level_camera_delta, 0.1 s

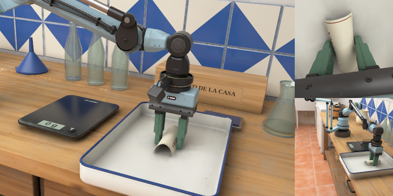R 73 317 611, 0 100 0, -95 0 32, 39. Camera 1153, 3 34 94, 100 -8 0

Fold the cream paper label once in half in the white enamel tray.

R500502500500500500490
